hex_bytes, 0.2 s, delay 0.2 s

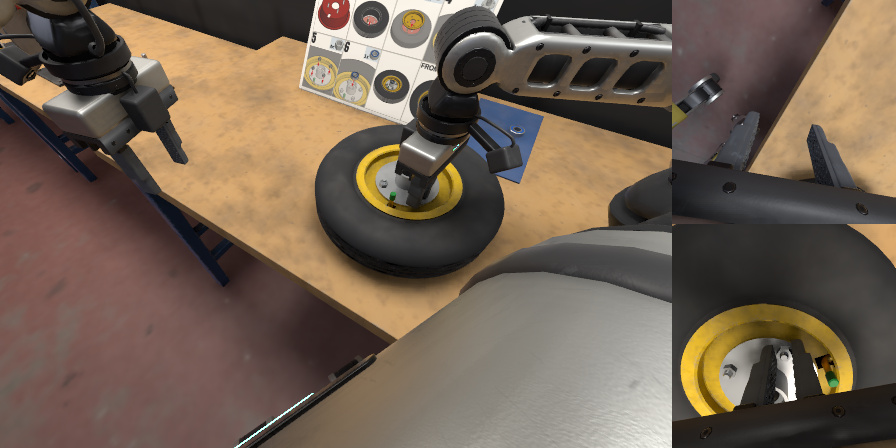R 131 330 296, 0 100 0, -67 0 -74, 17. L -234 263 283, 0 100 0, 30 0 95, 50. Base. Head -32 54. Camera 415, 0 81 59, 100 0 0

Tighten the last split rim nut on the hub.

7F68008018037E8D91FFF8008008008008008008A9800800800800800
